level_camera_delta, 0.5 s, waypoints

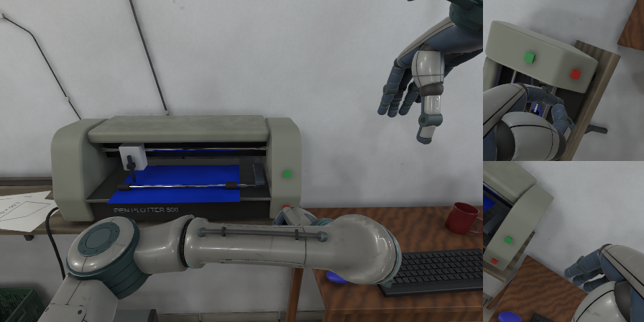R 233 101 340, 0 100 0, 11 0 99, 93, tips 15 -10 122, 21 103 119, 4 105 123, -13 105 119, -28 101 98. L 89 384 375, -47 85 25, -13 21 -97, 0, tips 33 -78 95, 29 -111 115, 5 -29 74, -8 -26 68, -19 -28 64. Camera 488, 0 44 90, 100 0 0

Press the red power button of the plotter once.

R500501500 L499497497499500501500t500500500i500500500m500500500r500500501l501500500
